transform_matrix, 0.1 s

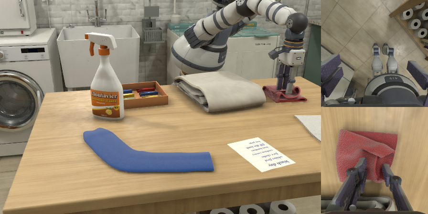R 510 -398 897, -3 3 -100, 73 -68 -4, 32. L 287 102 1062, 0 0 -100, 0 -100 0, 120. Camera 773 -1603 1296, -52 76 -39, 83 56 0
right matrix: 0.684 0.729 -0.028 0.510 0.729 -0.684 0.031 -0.398 0.003 -0.042 -0.999 0.897; gripper: 0.032
left matrix: 1.000 0.000 0.001 0.287 0.000 -1.000 0.000 0.102 0.001 0.000 -1.000 1.062; gripper: 0.120

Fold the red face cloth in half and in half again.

right matrix: 0.684 0.729 0.013 0.509 0.729 -0.684 -0.015 -0.396 -0.002 0.020 -1.000 0.897
left matrix: 1.000 0.000 0.000 0.287 0.000 -1.000 0.000 0.102 0.000 0.000 -1.000 1.062
